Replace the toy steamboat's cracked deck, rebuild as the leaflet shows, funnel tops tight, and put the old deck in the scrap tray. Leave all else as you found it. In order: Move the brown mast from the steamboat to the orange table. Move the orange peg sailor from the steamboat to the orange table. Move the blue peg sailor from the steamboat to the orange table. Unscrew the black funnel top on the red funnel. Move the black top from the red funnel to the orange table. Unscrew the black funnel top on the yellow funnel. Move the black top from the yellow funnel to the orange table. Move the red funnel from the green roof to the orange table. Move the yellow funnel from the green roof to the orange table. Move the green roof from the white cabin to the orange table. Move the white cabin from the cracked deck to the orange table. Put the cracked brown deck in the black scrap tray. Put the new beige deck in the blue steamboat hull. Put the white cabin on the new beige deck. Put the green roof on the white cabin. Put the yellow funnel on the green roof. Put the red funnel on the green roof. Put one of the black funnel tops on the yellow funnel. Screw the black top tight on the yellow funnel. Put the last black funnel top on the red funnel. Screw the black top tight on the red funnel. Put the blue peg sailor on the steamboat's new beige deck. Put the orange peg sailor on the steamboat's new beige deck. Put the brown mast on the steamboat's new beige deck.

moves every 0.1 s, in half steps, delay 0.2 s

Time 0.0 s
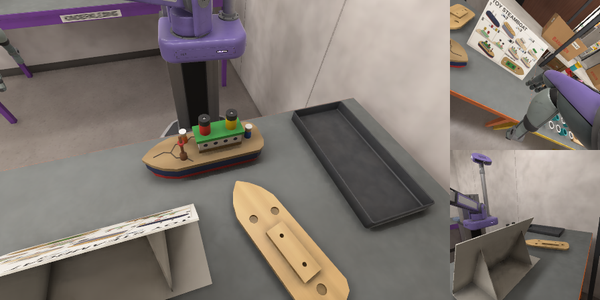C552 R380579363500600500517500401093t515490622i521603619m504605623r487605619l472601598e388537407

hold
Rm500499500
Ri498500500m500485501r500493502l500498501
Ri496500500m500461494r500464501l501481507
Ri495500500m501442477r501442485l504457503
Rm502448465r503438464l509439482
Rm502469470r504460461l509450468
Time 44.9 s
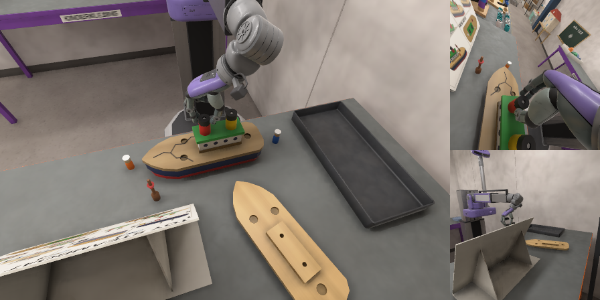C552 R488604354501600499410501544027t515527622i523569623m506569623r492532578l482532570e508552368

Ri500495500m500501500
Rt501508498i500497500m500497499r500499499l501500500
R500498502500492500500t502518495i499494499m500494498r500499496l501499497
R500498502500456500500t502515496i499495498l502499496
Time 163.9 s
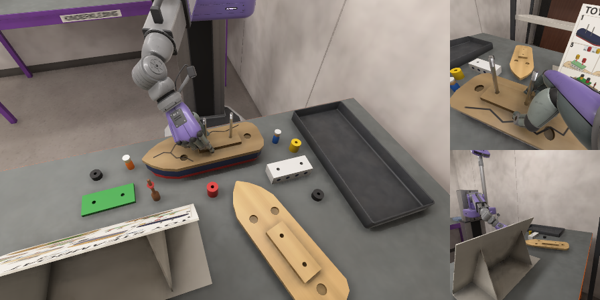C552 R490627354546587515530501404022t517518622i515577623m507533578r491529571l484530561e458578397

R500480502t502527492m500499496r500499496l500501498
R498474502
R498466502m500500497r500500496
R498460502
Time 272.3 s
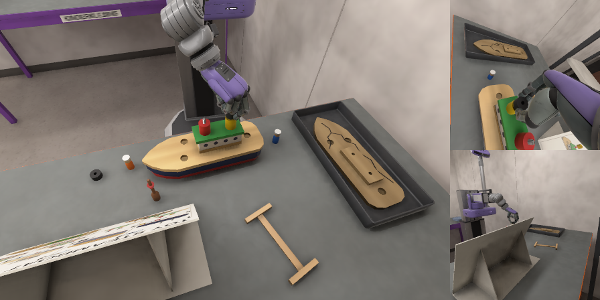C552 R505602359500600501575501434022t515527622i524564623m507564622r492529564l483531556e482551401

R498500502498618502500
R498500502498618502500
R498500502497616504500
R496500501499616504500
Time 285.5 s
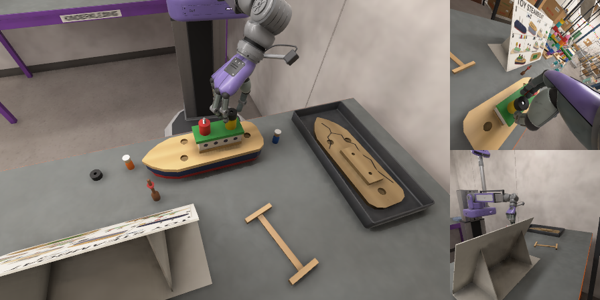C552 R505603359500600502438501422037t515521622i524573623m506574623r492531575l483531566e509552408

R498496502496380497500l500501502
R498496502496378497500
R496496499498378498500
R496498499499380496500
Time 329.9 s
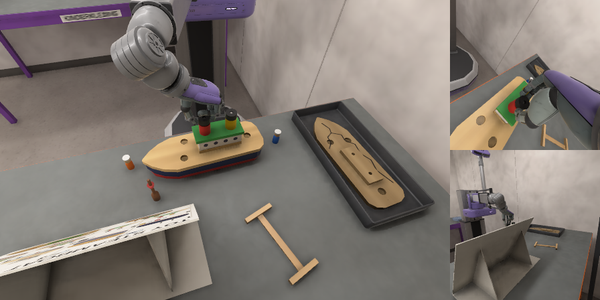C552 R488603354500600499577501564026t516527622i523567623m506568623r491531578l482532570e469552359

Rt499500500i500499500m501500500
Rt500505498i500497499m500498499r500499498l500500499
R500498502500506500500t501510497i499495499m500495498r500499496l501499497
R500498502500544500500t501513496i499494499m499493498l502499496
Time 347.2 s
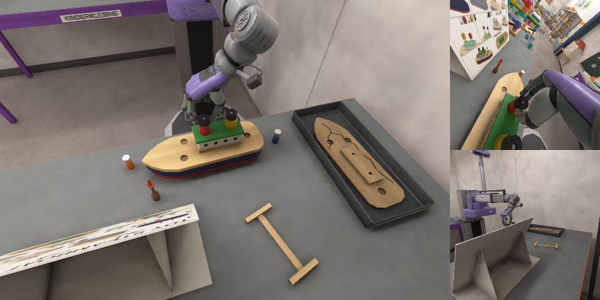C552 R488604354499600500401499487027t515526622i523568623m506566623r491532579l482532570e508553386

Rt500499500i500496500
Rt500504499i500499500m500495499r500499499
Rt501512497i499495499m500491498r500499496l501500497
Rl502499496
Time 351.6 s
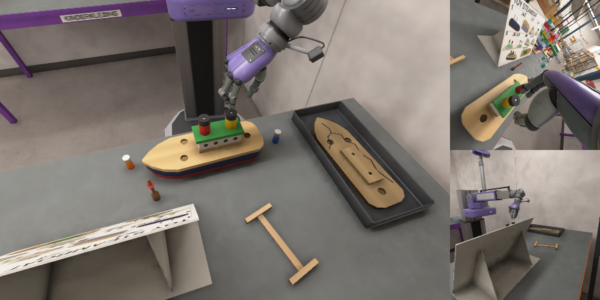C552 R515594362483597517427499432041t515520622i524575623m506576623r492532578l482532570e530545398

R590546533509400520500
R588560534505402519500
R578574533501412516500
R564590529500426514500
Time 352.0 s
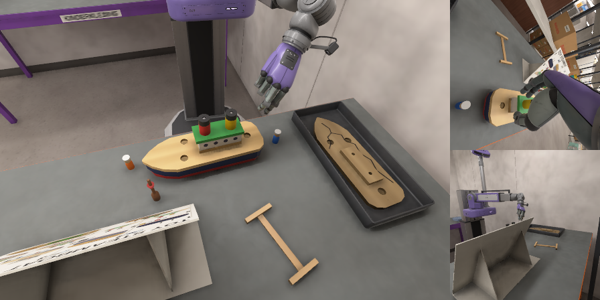C552 R532603367461592505487500401041t515520622i524575623m506576623r492532578l482532570e538554414

R543596519499446508500
R526594512499466504500
R511574506500484500500
R502550502
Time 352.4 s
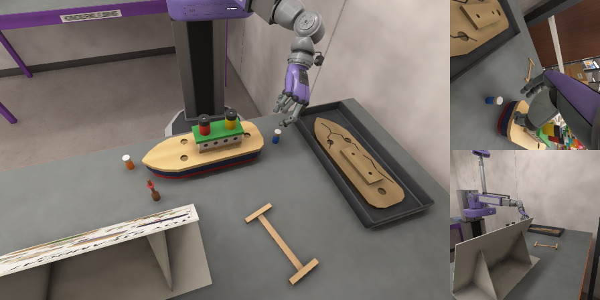C552 R542621371454588487527500404041t515520622i524575623m506576623r492532578l482532570e540570423

R498526502
hold
hold
hold
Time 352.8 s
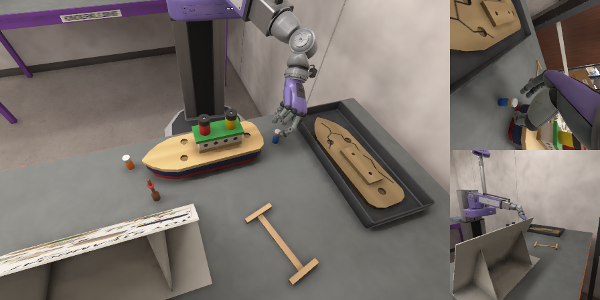C552 R543628371455588486529500404041t515520622i524575623m506576623r492532578l482532570e540576423

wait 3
Ri500501500
Rt500497501i499505501m500496499
Rt500488502i497514500m499487495
Rt500478501i494522497m499470480
Rt500475499i493522495m500467470
Rt500481498i494516495m500477475
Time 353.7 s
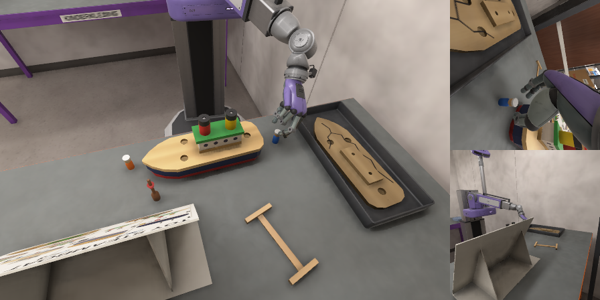C552 R543628371455588487529500404048t515513623i522584623m505568620r492532578l482532570e539575423

Ri498508498m500490486
Ri499503499m501495492
Rm501497494
Rt500502500i499498500m501498495
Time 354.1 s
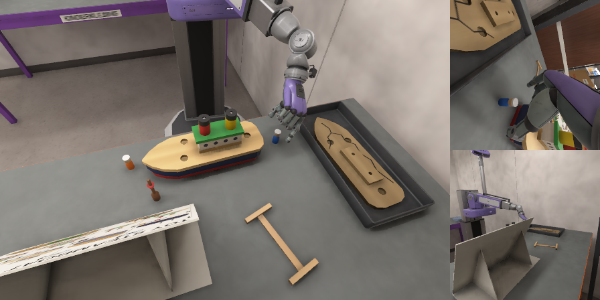C552 R543628371455588487529500404065t515491622i516603618m505539593r492532578l482532570e539575423

R498500500t500506500i499495501
Rt500509500i499492502
R498502500t500511500i500491503
Rt500511500
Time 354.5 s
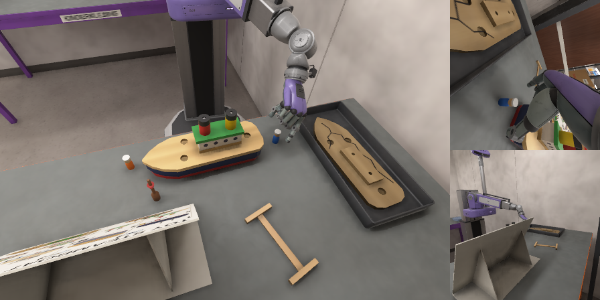C552 R543628371455588487529500404059t515494622i515600619m506536587r492532578l482532570e539576423

R498502502t500511500i500496501
Rt500511500i500495501
Rt500508500i500492501
R498500500t500506500i500491501
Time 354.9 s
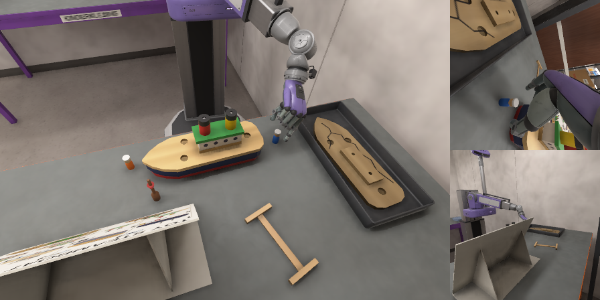C552 R543628371455588487529500404042t515507622i515592622m506536587r492532578l482532570e539576423

R498502500t500504500i500491501
Rt500504500i500491500
R498502502t500504500i500492500
Rt500504500
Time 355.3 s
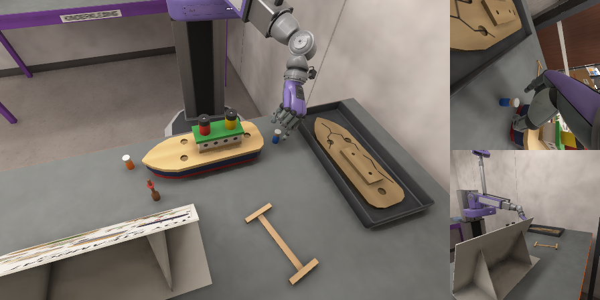C552 R543629371455588487529501404029t515515622i515582623m506536587r492532578l482532570e539577423

Rt500497500i500496500
Rt500504499i500489500m500499497r500499497l501499498
Rt500497500i499499500m499500500r500499500l501500500
Rt500502500m500500501
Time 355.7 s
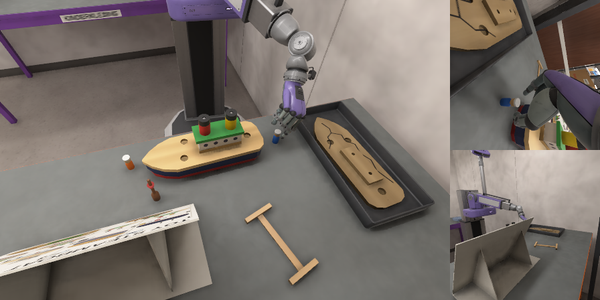C552 R543629371455588487529500404023t515517622i516575623m506536587r492532578l482532570e539577423

Rt500501500m500501501r500500501
Ri500503500
R498500500l500500501
R498502500
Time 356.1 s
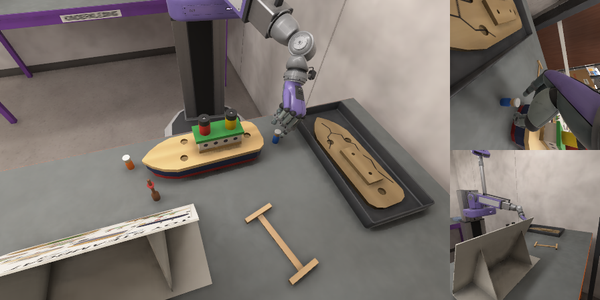C552 R543629371455588487529500404021t515519622i515574623m506536587r492531578l482532570e539577423

hold
R498500502
hold
hold
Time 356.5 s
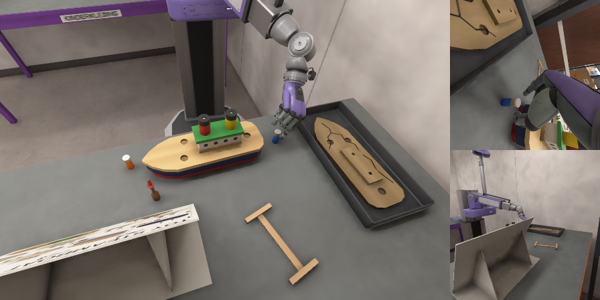C552 R543630371455588487529500404021t515520622i515575623m506537587r492531578l482532570e539577423

hold
R498510502
R498524502498500500500
R498534500
R498534500
R498530502
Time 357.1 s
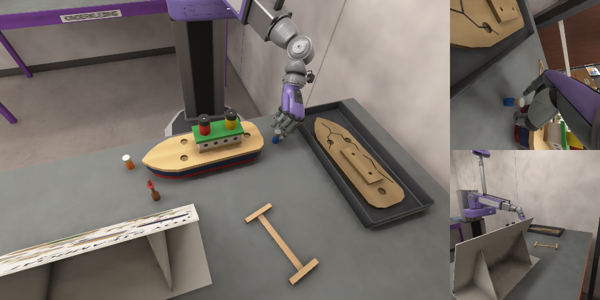C552 R543634371455588486529500404021t515520622i515575623m506537587r492531578l482532570e540581423

R498524502t500501500i500499500
R498514502t500505500i500495500
R498506500t500508500i500492500
Rt500511500i501490499
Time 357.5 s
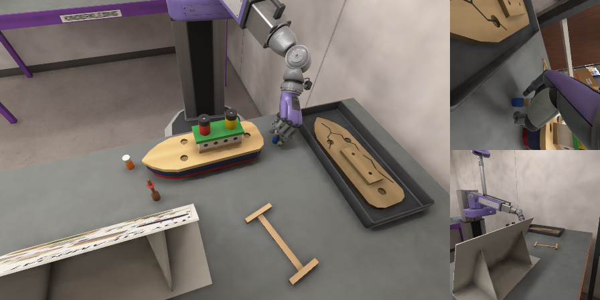C552 R543639371455588486529500404019t515521622i515574623m506537585r492531578l482532570e540585423

Rt500510500i500495499
Rt500503500i500496499m500500502
Ri500501500
Rt500498500i500499500
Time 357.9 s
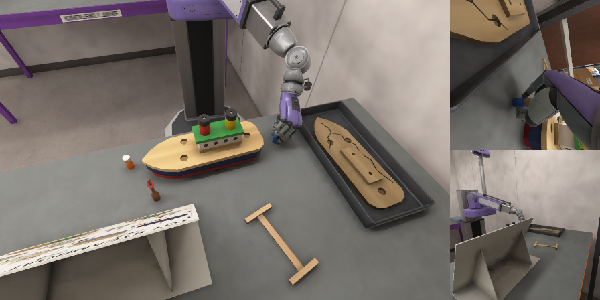C552 R543639371455588486529500404005t515530622i516564622m506536585r492531578l482532570e540585423

Rt500501500i500502501
Rt500506498i500501500m500499500r500500498l501500499
Rt501512497i501496499m500498496r500499496l501499497
Rt501514496i501491498l502499496
Rt501511497m500498496r500499496l502499496
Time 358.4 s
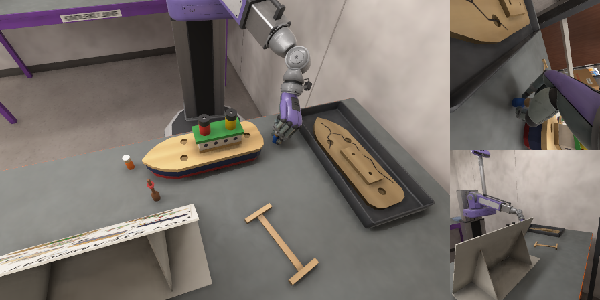C552 R543639371455588486529500404003t515533621i516565622m506535584r492531577l482532569e540585423

Rt500505499i500495500m500499496r500499496l502499496
Rm500499496r500499496l501499496
Rm500499496r500499496l501499496
Rt501508498i501491498m500499496r500499496l501500497
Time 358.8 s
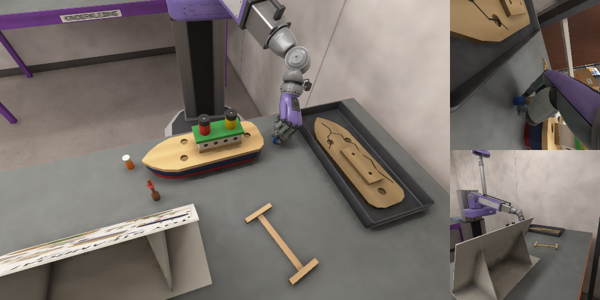C552 R543640371455588486529500404000t515535621i515565623m507534579r492530573l484530564e540586423

Rt501510497i501491498m500499496r500499496l501500497
Rm500499496r500499496l500500498
R498500500i501491498m500499496r500499496l500500498
Rm500500496r500499496
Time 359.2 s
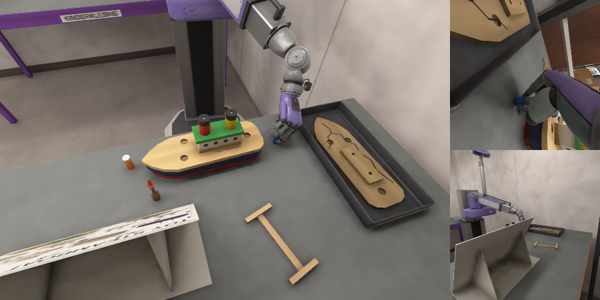C552 R543640371455588486529500404000t515535621i515564622m507532573r492528568l484530559e540586423

Rt501510497i501490498l500501499
Rr500500497l500501499
Rt502511497i502489498
R496490499t502512496i502488497
R496472499r499501498
R490444498t501512496
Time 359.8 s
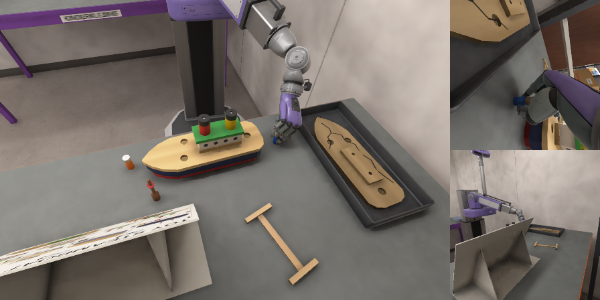C552 R543639371455588486529500404000t515535622i516564623m507533570r492528565l483531557e540585423

R478418496
R459408491
R434418483
R414440478500498500500
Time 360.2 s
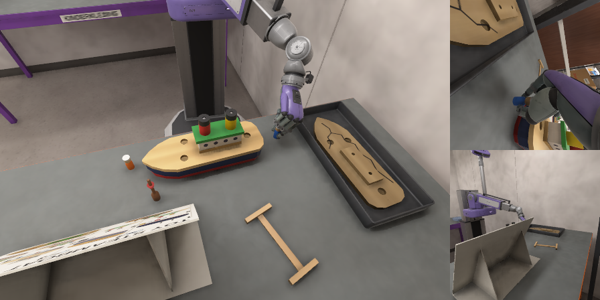C552 R540628370455588486529500404000t515535622i516564622m507533570r492528565l483531557e536574423

R403464474
R412492478500500500500
R440516484
R469528493
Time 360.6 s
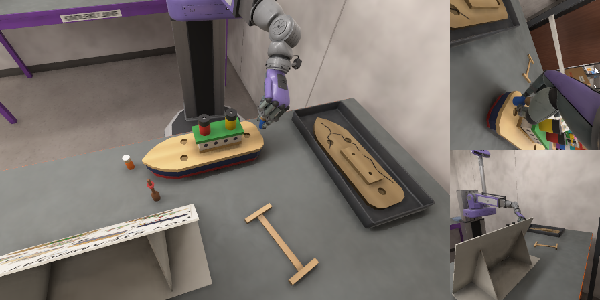C552 R523617366456588486530500405000t515535622i516564622m507533570r492528565l483531557e521567420

R488526498
R496516499
hold
hold
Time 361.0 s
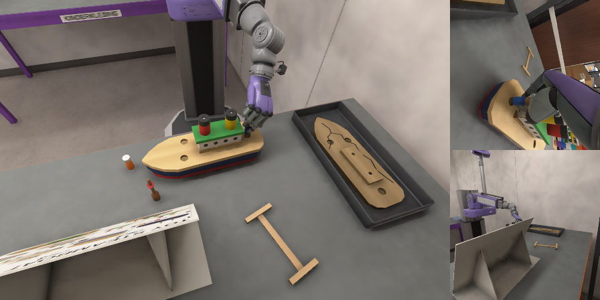C552 R518622364455588486530500405000t515535622i516564622m507533570r492528565l483531557e518571419

hold
R498500502
hold
hold
hold
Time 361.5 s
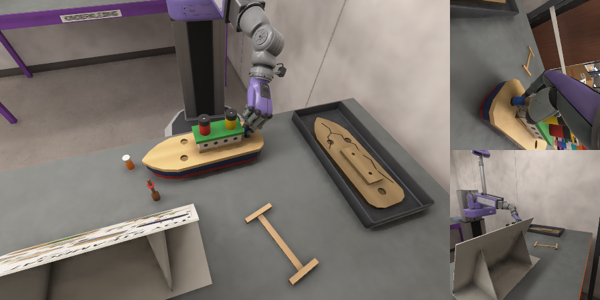C552 R518623364455588486530500405000t515535622i516564622m507533570r492528565l483531557e518571419

R498498502
hold
R498500502
R498504502
R498508502
R498510502
R498510502
R498510502t502512496i501489498r500500498
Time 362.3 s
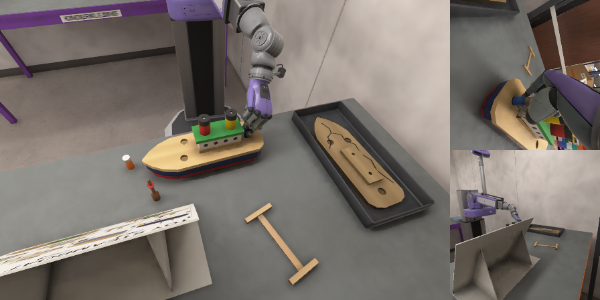C552 R518624364455588486530500405000t515535622i516564622m507533570r492528565l483531557e518573419

R498494500
Rt502511496i502487497
hold
hold
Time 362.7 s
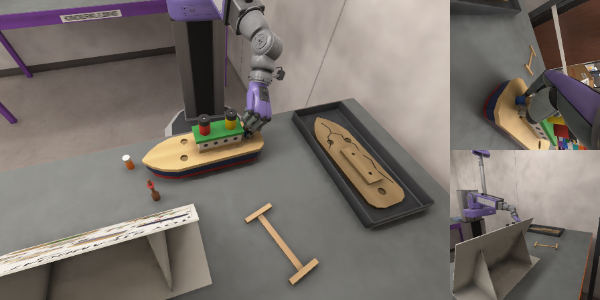C552 R517625364455588486530500405000t515536622i515565623m507533570r492528564l483531557e518573419

Ri501489498
hold
R498494502
R498488502
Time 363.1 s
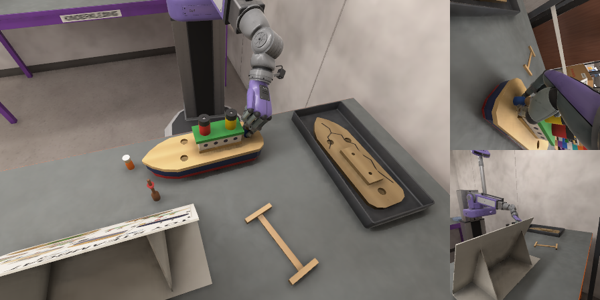C552 R517625364455588486530500405000t515535622i515565623m507533570r492528564l483531557e518573419

R498488502
R498492502
hold
hold
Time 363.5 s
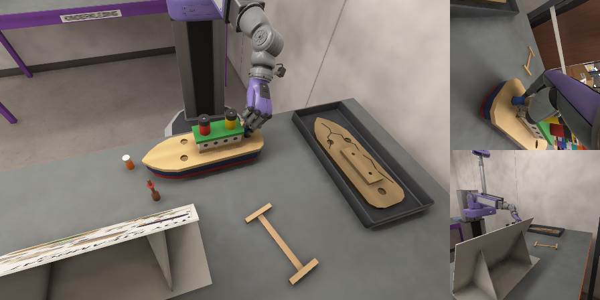C552 R517623364455588486530500405000t515535622i515564622m507533570r492528564l483531557e518571419

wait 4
R498498500
R498500498502500500500
R498502498
R498506500
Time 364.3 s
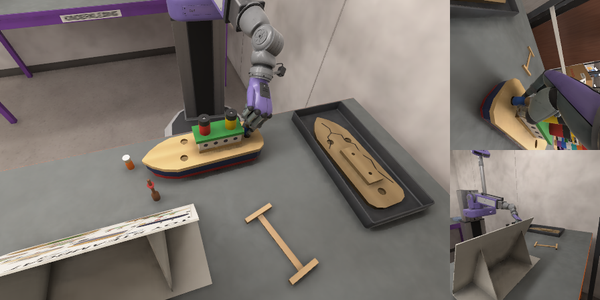C552 R517623364455588486530500405000t515535622i515564622m507533570r492528564l483531557e518571419

R500508502
R500510502
R498510500
R498510500
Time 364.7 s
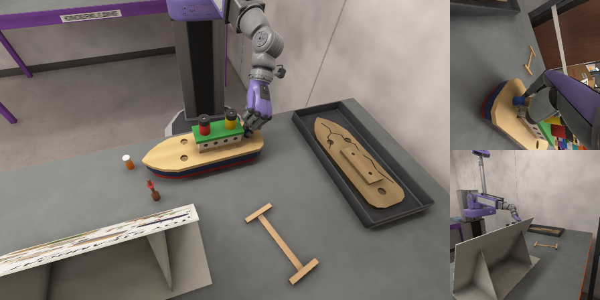C552 R518625364455588487530501405000t515535622i515564622m507533570r492528564l483531557e518573419

R498506500
R498502502
R498498502
hold
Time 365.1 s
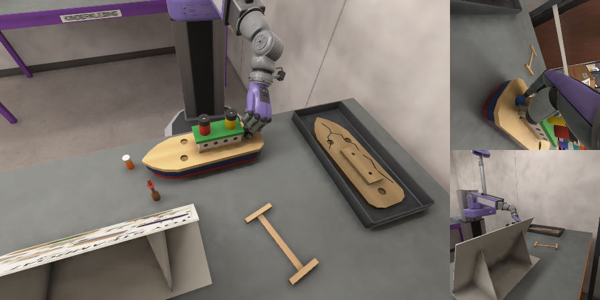C552 R518626364455588487530501405000t515535622i515564622m507533570r492528564l483531557e518574418

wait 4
R498500500t501509497i501493499
Rt500503499i500498500r500500499
Rt500499500i500501500r500500501l500500501
Rr499500500l499500500
R498500502t500499500i500501500r500500499l501500500
Ri500501500r500500499l501500500
Rt500497500i499504500l501500500
Rt501491500i500508500m500500503r500500503l500501504
Rt501489500i500510500m500501510r500501506l500500505
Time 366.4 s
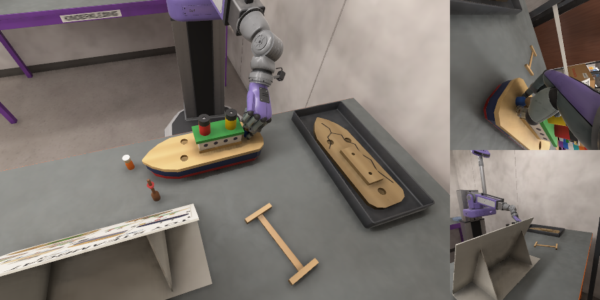C552 R518626364455588487530501405002t515533622i515566623m507533570r492528565l483531556e518574419

Rt500490500i500507500m500501507r500500506l500501510
Rt500494500i500503500m500503510r499502509l500500506
Rm500502507l500500506
R498500500m499503509r499502505l500500505
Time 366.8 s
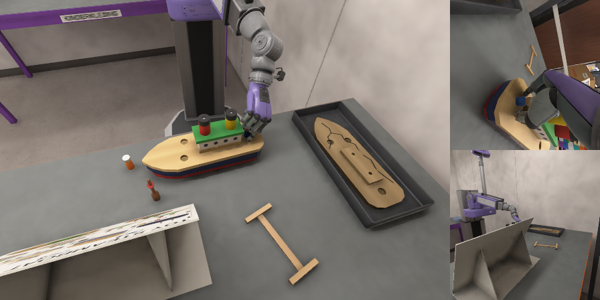C552 R518626364455588487530501405017t515522622i515575623m507533578r492529571l483531563e518574419

Rm499502507l500501505
R498496500m499502505l500501503
R498482502m500502504
R498464502m500502503l500501502
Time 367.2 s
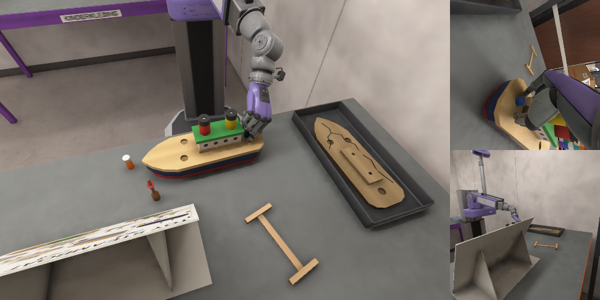C552 R518626364455588487530501405020t515520622i515576623m506536586r491531578l482531569e518574418

R498444502m501500500
R496432499m500499498
R492416499500500498500
R486404498501500496500
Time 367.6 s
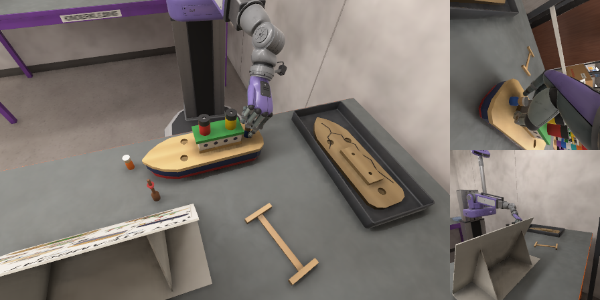C552 R518618364455588487530501405021t515520622i515575623m506537589r491531578l482532570e518566419

R467398493503500492500
R445402487504500486500
R418422481508500477500
R398450477509500471500
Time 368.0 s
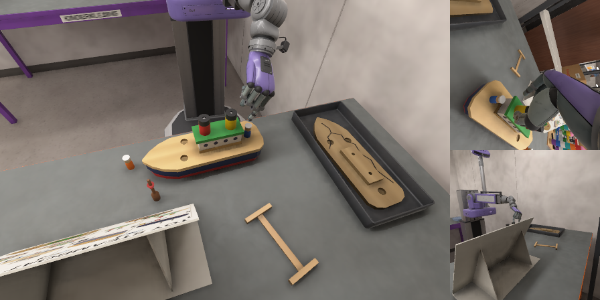C552 R514600363459590488530501405021t515520622i515575623m506536587r491531578l482532570e511549418

R383480473509502467500
R379502472509502467500
R381520473509500467500
R383532473509500467500
